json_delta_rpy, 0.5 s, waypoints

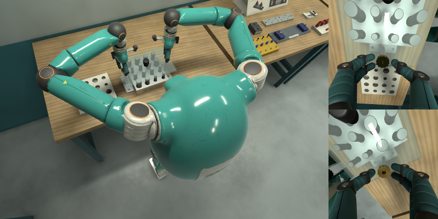R 394 -71 996, 0 0 -100, 89 -45 0, 35, tips 0 -27 145, 12 25 146, -12 26 146. L 395 174 996, 0 0 -100, -100 -3 0, 36, tips 0 27 145, 12 -26 147, -12 -26 147. Base. Camera -211 302 1771, 37 -26 -89, -43 -90 8

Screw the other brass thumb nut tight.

{"right": {"position": {"x": 0.5, "y": -1.9, "z": 0.9}, "rotation": {"roll": 0.0, "pitch": 0.0, "yaw": 68.1}, "thumb": {"thumb_x": 0.0, "thumb_y": 0.0, "thumb_z": 0.3}, "index": {"index_x": 0.0, "index_y": 0.5, "index_z": -0.1}, "middle": {"middle_x": 0.0, "middle_y": -0.3, "middle_z": 0.3}}, "left": {"position": {"x": 0.9, "y": -1.3, "z": 0.0}, "rotation": {"roll": -0.3, "pitch": 0.4, "yaw": 68.3}, "grip": 0.29, "thumb": {"thumb_x": 0.0, "thumb_y": 0.4, "thumb_z": -0.1}, "index": {"index_x": 0.0, "index_y": -0.3, "index_z": -0.1}, "middle": {"middle_x": 0.0, "middle_y": -0.5, "middle_z": -0.1}}}
